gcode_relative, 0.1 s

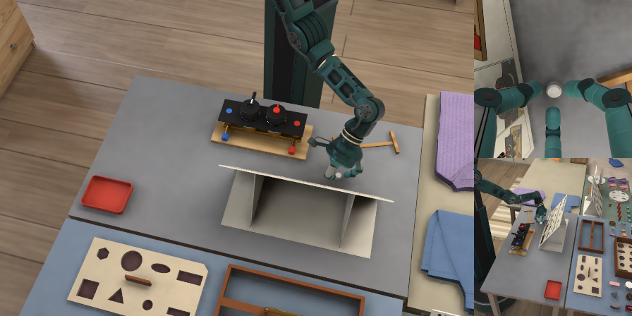R 153 498 33, 0 0 -100, -100 -9 0, 29, tips 0 -23 152, 20 12 152, -20 11 152. Base. Camera 807 928 1321, -30 -43 -85, -79 61 -3

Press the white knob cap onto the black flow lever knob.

G91 G1 X0.0 Y0.8 Z-1.3 A0.0 B0.0 C0.0 S29.6
